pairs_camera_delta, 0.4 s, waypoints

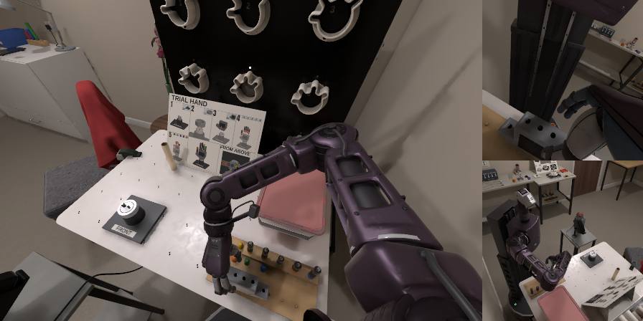R -16 263 425, 32 73 60, -32 68 -66, 49, tips 12 9 105, 20 70 106, 5 71 105, -8 34 56, -18 33 50. Base. Head -14 46. Camera 613, 0 -70 -72

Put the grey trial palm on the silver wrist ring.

position x=+16 y=+24 z=+19 rotation rx=-0.1 ry=+0.7 rz=+0.0 grip=-13 thumb thumb_x=+0 thumb_y=+7 thumb_z=+0 index index_x=+0 index_y=-9 index_z=+0 middle middle_x=+0 middle_y=-8 middle_z=+0 ring ring_x=+0 ring_y=+0 ring_z=+0 little little_x=+0 little_y=+0 little_z=-1 | base forward=+0 left=+0 turn_left=+0.0
